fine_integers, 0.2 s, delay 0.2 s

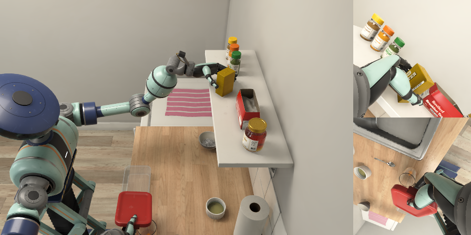R 413 -221 207, 23 96 -18, -4 -18 -98, 0, tips 16 38 124, 22 51 125, 4 52 124, -13 50 122. L 763 174 574, 63 -76 -18, -77 -64 -1, 86, tips 15 3 124, 21 -98 125, 4 -98 126, -12 -99 122. Camera 578 -843 1308, 0 74 -68, 100 0 0
41254,-22104,20726,-17454,2069,-1772,0,1599,3754,12421,2194,5146,12540,437,5161,12365,-1261,5030,12180,76295,17357,57377,18713,-8938,15659,8613,1487,323,12436,2087,-9828,12545,391,-9751,12566,-1217,-9853,12156

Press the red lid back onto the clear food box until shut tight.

41263,-22123,20725,-17430,2055,-1784,0,1621,5121,11998,2084,4391,12243,459,4855,12196,-1208,4688,12075,75857,17870,57476,18716,-8910,15638,8417,1487,223,12436,2059,-9694,12547,392,-9649,12487,-1217,-9673,12158
